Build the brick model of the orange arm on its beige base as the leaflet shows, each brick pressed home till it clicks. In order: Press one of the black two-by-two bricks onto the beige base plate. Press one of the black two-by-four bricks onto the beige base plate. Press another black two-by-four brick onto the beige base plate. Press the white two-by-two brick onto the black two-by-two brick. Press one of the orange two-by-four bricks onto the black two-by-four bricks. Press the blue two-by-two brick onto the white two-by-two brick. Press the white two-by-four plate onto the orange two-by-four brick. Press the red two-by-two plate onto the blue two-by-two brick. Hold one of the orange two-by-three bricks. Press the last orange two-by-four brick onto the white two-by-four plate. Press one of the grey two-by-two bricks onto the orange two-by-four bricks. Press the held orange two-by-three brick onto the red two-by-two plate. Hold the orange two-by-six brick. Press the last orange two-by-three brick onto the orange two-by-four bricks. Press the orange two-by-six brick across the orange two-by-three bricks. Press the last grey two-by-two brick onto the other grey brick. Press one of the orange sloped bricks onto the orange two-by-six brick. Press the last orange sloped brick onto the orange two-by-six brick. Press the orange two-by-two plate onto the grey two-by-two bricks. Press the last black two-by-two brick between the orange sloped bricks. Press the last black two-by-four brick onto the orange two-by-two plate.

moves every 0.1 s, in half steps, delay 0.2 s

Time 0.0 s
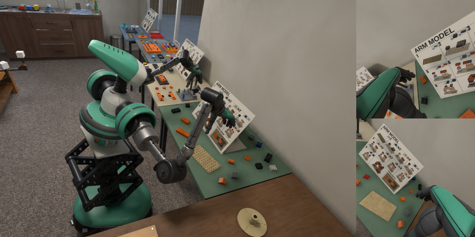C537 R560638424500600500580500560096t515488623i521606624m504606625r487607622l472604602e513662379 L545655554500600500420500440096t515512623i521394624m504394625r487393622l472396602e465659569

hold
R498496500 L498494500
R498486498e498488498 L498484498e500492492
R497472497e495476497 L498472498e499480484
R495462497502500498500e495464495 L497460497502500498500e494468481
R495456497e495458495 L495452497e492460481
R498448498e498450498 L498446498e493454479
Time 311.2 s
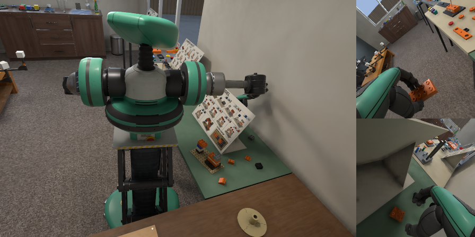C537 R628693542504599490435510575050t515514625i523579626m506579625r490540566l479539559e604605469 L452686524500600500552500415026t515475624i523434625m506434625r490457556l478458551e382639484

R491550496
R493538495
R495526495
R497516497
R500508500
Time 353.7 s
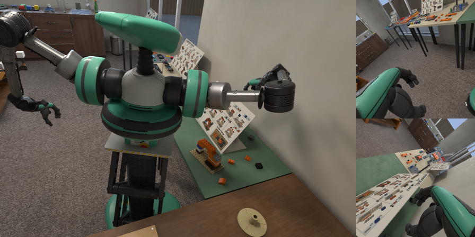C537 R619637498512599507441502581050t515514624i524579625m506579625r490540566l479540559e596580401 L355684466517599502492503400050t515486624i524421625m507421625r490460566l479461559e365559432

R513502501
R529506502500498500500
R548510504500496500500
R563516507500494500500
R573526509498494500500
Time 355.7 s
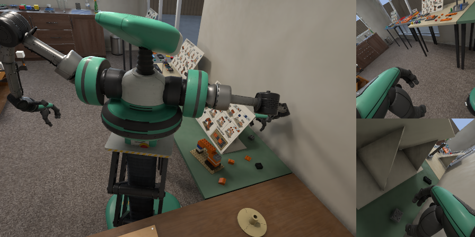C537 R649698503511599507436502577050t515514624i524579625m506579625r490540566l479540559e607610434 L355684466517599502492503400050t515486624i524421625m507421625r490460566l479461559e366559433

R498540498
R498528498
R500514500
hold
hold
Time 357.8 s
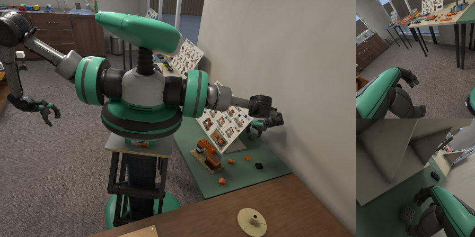C537 R648710503512599507436502577050t515514624i524579625m506579625r490540566l479540559e606617440 L355684466517599502492503400050t515486624i524421625m507421625r490460566l479461559e366559433

R498510500
R498510500
R498510500
R498512500
R500512500
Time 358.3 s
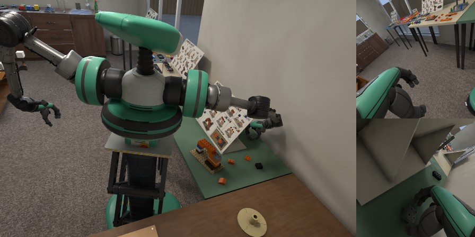C537 R648713503512599507436502577050t515514624i524579625m506579625r490540566l479540559e605619441 L355684466517599502492503400050t515486624i524421625m507421625r490460566l479461559e366559433

R500508500
hold
hold
hold
Rt500505500i500496500m500496500
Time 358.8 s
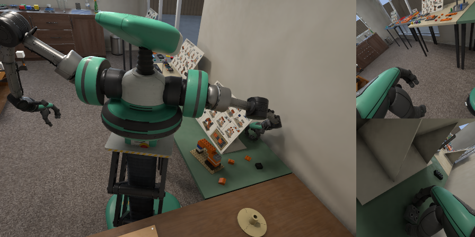C537 R648715503512599507436502577050t515514624i524579625m506579625r490540566l479540559e604621442 L355684466517599502492503400050t515486624i524421625m507421625r490460566l479461559e366559433

Ri500495500
Rt500505500i500495500m500496500
Rt500504500i500495500m500496500
Rt500504500i500495500m500496500
Rt500504500i500496500m500496500
Rt500504500i500496500m500496500
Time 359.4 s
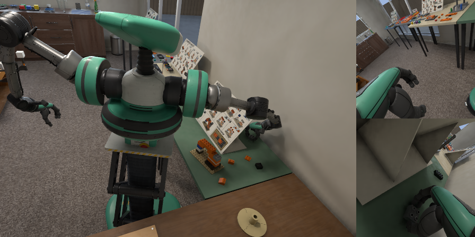C537 R648715503512599507436502577034t515522624i524571625m506572625r490540566l479540559e604621442 L355684466517599502492503400050t515486624i524421625m507421625r490460566l479461559e366559433

Rt500504500i500496500m500496500
Rt500504500i500495500m500496500
Rt500499500i500501500m500496500
Rt501509498i499496499m500497499r500500499
Rt502522494i498491497m500492497r500500497l500500498
Rt503532488i498485495m500488494
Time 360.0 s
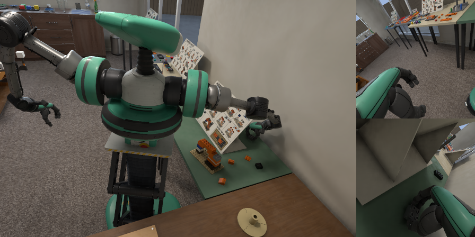C537 R647715503512599507436502577030t515523625i524568625m506567625r490540566l479540559e604621442 L355684466517599502492503400050t515486624i524421625m507421625r490460566l479461559e366559433

Rt503530489m500487494r500500497l501500497
R500500500t503530489i498484495m499486494r500500497
Rr500500497l501501498
Rr500500497l500500498
hold
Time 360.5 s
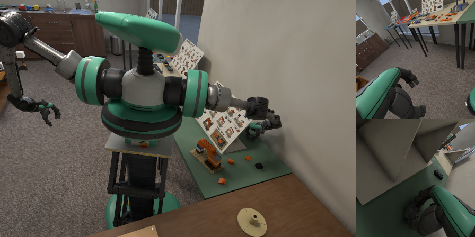C537 R648715503512599507436502577026t515527624i523567625m506567625r490540561l479540556e604621442 L355684466517599502492503400050t515486624i524421625m507421625r490460566l479461559e366559433

Rr500501497l500500498
R500496500
R500488498
R500474498r499501498l500501498
R499458496
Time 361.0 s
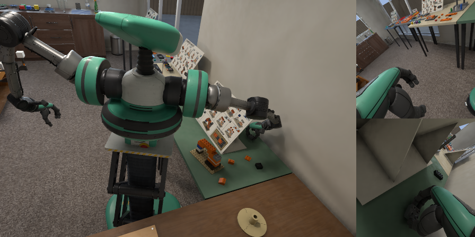C537 R647714503512599507436502577026t515527624i523567625m505567625r490541558l479540553e605620442 L355684466517599502492503400050t515486624i524421625m507421625r490460566l479461559e366559433

R500442498
R502428498
R502416498
R496408501
R494404501
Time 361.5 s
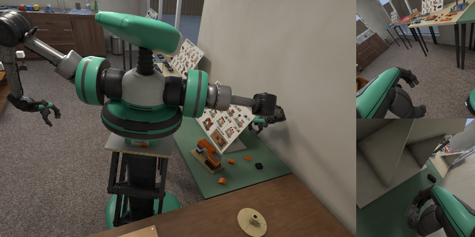C537 R648697502512599507436502577026t515527624i523567625m505567625r490542556l478541551e607608433 L355684466517599502492503400050t515486624i524421625m507421625r490460566l479461559e366559433

R496402501t502529489r500501500l500501500
R496398501
R495396497e494456471
R492398493
R486400493
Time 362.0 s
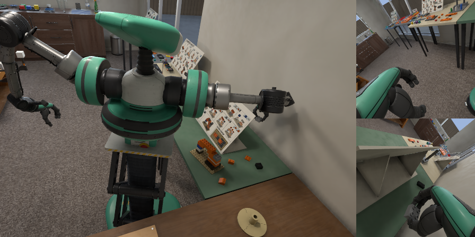C537 R646668502512599507436502577025t515527624i523567625m505567625r490543556l478542551e606596423 L355684466517599502492503400050t515486624i524421625m507421625r490460566l479461559e366559433

R480402492
R473410489500502502500
R461420488500506502500
R445430491500508500500
R429442495500510500500
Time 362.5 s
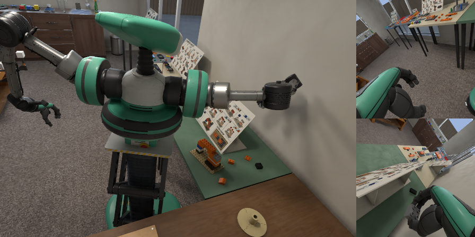C537 R638643499512599507438502579025t514527624i523567625m505567625r490543556l478542551e603585413 L355684466517599502492503400050t515486624i524421625m507421625r490460566l479461559e366559433

R413460494498512502500e466452454
R409472495499512504500
R420480497498512502500
R438482499500510502500
R455488499500508502500e485492479
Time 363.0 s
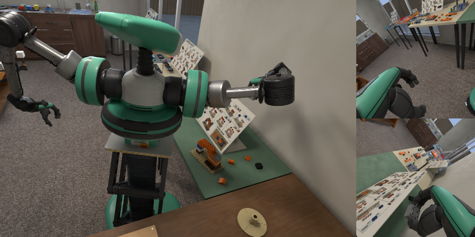C537 R616634498513599505447503585025t514527624i523567625m505567625r490543556l478542551e594574402 L354684466517599502492503400050t515486624i524421625m507421625r490460566l479461559e366559433

R471492500
R487496499500502502500
hold
hold
hold
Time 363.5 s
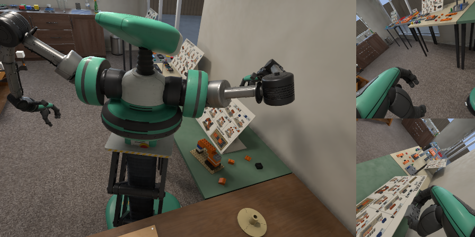C537 R611633498512599505450502587025t514527624i523567625m505567625r490543556l478542551e592572399 L355684466517599502492503400050t515486624i524421625m507421625r490460566l479461559e366559433

B500501497
B501502490
B501503480
B501505471
B502506462
B503508454
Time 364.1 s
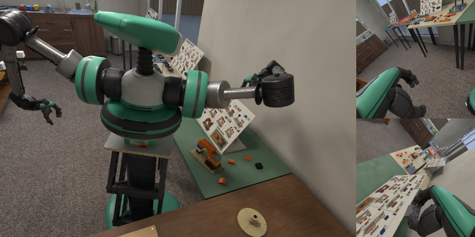C537 R613633493512599504454502589025t514527624i523567625m505567625r490543556l478542551e588572393 L355684471517599501488503401050t515486624i524421625m507421625r490460566l479461559e365559439

B503509447
B503510440
B504511433
B504512428
B504512424
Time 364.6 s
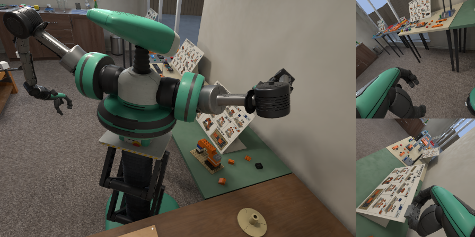C537 R619633464512599502474502597025t514527624i523567625m505567625r490543556l478542551e574572373 L362684500517599497466503406050t515486624i524421625m507421625r490460566l479461559e364559465

B505513421
Rt501529489i499484495 B505514420
B505514419
B505513418
B505513419
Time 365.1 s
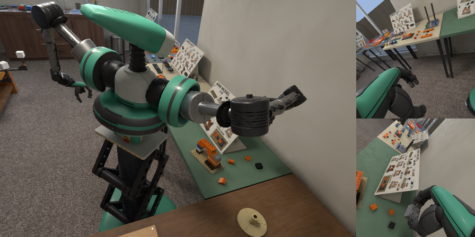C537 R616633425512599498504502600025t513527624i524567625m505568625r490543556l478542551e546572351 L381684534515599492440503420050t515486624i524421625m507421625r490460566l479461559e373559501

B504513422
Rt504529490 B504512426
B504511430
B504511435
B503510441
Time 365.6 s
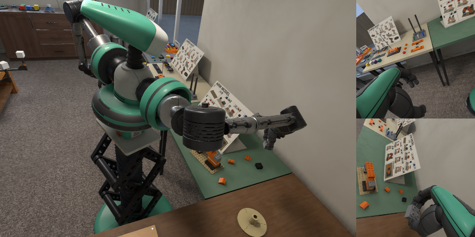C537 R604633392511599495530502595025t513527624i524567625m505568625r490543556l478542551e515572338 L406684559513599489421503438050t515486624i524421625m507421625r490460566l479461559e391559531

B503509448
B502507455
Rt505530489m500485494 B502506464
B501505473
B501503482
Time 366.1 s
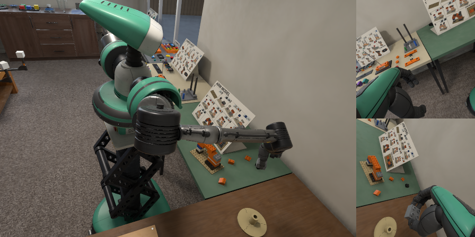C537 R589633370510599493548502588025t513526624i524566625m505568625r490543556l478542551e493572335 L429684573510599486411503455050t515486624i524421625m507421625r490460566l479461559e407559547

B501501491
hold
hold
R500500500
hold
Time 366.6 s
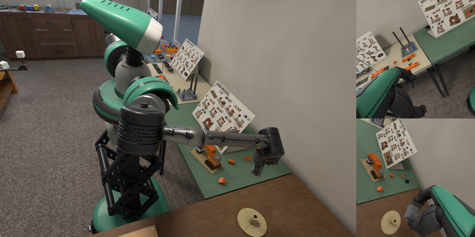C537 R586633365510599492552502585025t514526624i524567625m506567625r490543556l478542551e489572335 L435684575510599486409503460050t515486624i524421625m507421625r490460566l479461559e411559550

hold
Rt505530489
hold
hold
R502512508
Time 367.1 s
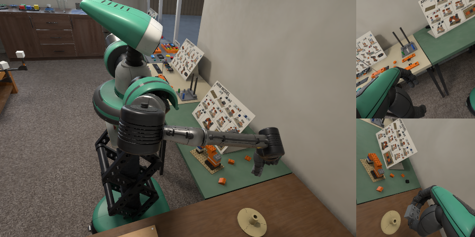C537 R586633365510599492552502585026t514526624i524567625m506567625r490543556l478542551e489572335 L434684575510599486409503459050t515486624i524421625m507421625r490460566l479461559e411559550

R502524518
R504540528500498500500
R506554536
R506570546500498500500
R505580554500496498500
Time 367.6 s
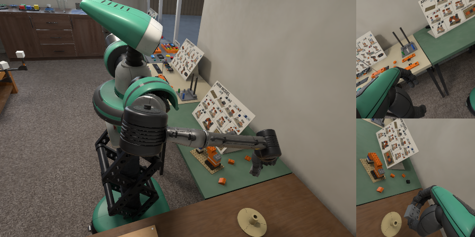C537 R586639370510599492551502586026t514526624i524567625m506567625r490543556l478542551e493574335 L434684575510599486409503459050t515486624i524421625m507421625r490460566l479461559e411559550

R504586558e547510502
R504588556500498498500
R506588556500496498500
R510586557
R508578558502502498500
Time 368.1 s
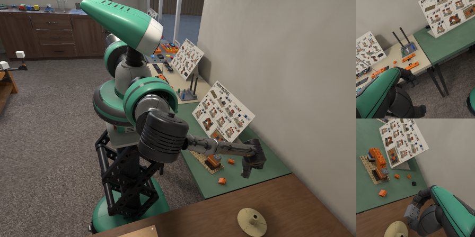C537 R588664386510599492549502587026t514526624i524567625m506567625r490543556l478542551e506578335 L434684575510599486409503459050t515486624i524421625m507421625r490460566l479461559e411559550

R502566559502506498500t505530489
R496546558500510498500e556498523
R490530557500512500500
R482520561500512500500
R477512564500518500500
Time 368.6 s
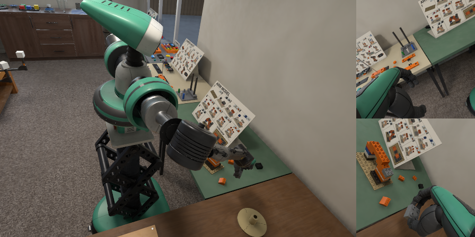C537 R589680400510599491553502585025t515526624i524567625m506567625r490543556l478542551e522581339 L435684575510599486409503459050t515486624i524421625m507421625r490460566l479461559e411559550

R477504566502522498500
R479500572502526498500
R476502577500528498500
R474506577500528498500
R475510575500526500500
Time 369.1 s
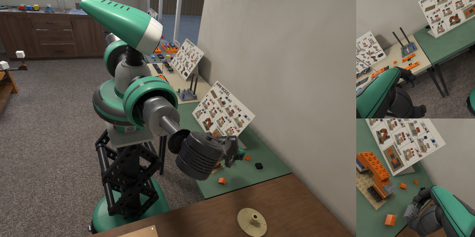C537 R582682418508599490568501573025t516526624i524567625m506567625r490543556l478542551e526601337 L434684575510599486409503459050t515486624i524421625m507421625r490460566l479461559e410559550

R479512564500522500500
R484514548500518500500
R489518533500512500500
R492518520500506498500
R496516509
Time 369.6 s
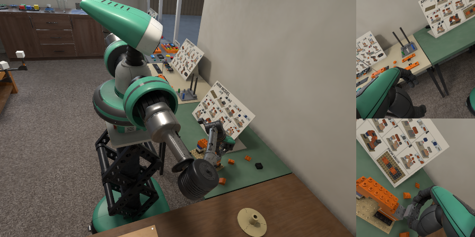C537 R577686435506599489582501558025t516526624i524567625m506567625r490543556l478542551e530629345 L435684575510599486409503459050t515486624i524421625m507421625r490460566l479461559e411559550

R498514502
R498508500
hold
R500500500
hold
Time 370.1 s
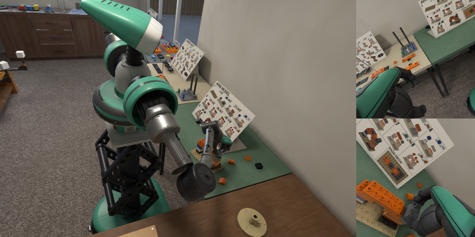C537 R576689437507599489583501556025t516526624i524567625m506567625r490543556l478542551e530632346 L434684575510599486409503459050t515486624i524421625m507421625r490460566l479461559e410559550

hold
R502500500500502500500
hold
R500498500
hold
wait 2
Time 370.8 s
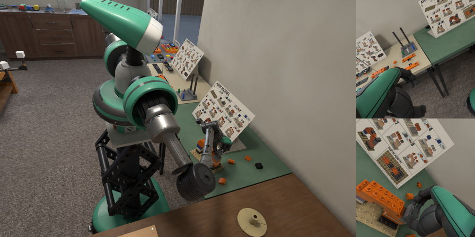C537 R576689437507599489583501556025t516526624i524567625m506567625r490543556l478542551e530632346 L435684575510599486409503459050t515486624i524421625m507421625r490460566l479461559e411559550

hold
R500500498
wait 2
R498500500
R500502500500498502500t502530489m500487495
R502504498500494502500
R503506497498492500500
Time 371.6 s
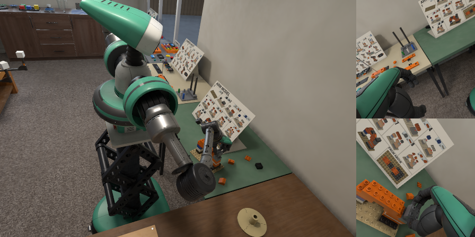C537 R576689437506599489583501556025t516526624i524567625m506567625r490543556l478542551e530632346 L434684575510599486409503459050t515486624i524421625m507421625r490460566l479461559e411559550

R502506498500494500500
R502504500500496500500
R500504500
R500504500
R500504500
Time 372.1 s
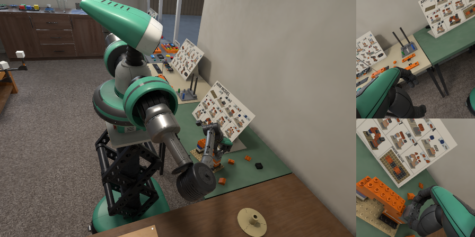C537 R576691436507599488580502560025t515526624i524566625m507567625r490543556l478542551e529631346 L435684575510599486409503459050t515486624i524421625m507421625r490460566l479461559e410559550

hold
R498502500
R498504500
hold
R500504500
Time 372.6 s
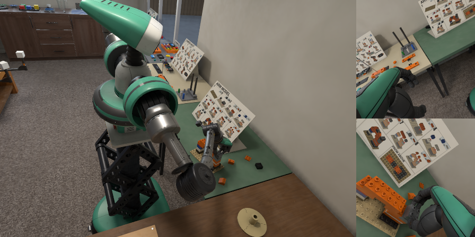C537 R576692436507599488580501560025t515526624i524566625m507567625r490543556l478542551e529631346 L434684575510599486409503459050t515486624i524421625m507421625r490460566l479461559e411559550

R500506500
hold
R502508498t504530489
R502508498
R500510498
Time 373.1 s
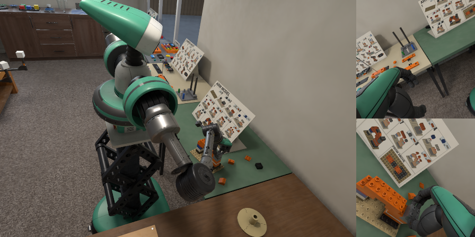C537 R576692436507599489580501560025t515526624i524566625m507567625r490543556l478542551e529631346 L434684575510599486409503459050t515486624i524421625m507421625r490460566l479461559e410559550

hold
R502512498
R502514498
R502514498
R502512498
